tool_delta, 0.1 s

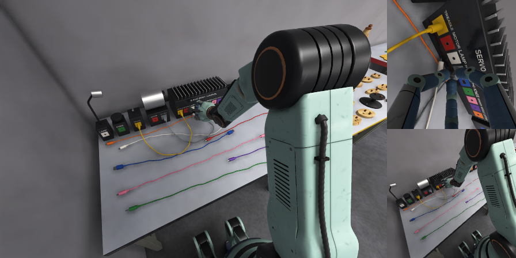R 26 522 595, -37 56 74, 58 -49 66, 11, tips 0 -12 147, 15 8 147, -10 6 146. Base. Camera 593, 0 75 67, 100 0 0

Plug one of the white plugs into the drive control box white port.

R489504491514503495499t500500500i500500500m501500500
